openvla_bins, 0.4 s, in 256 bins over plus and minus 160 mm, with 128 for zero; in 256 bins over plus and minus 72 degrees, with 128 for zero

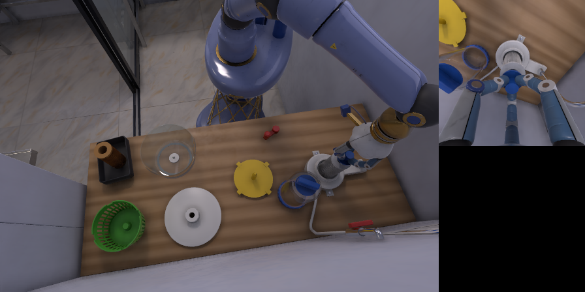R 354 27 615, 3 38 93, 100 -5 -1, 13, tips 0 -14 145, 13 8 145, -13 7 145. Base. Camera 772, -3 -38 -93

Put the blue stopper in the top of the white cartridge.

129 133 142 128 128 128 0 128 128 128 128 128 128 127 128 128 128 128 128
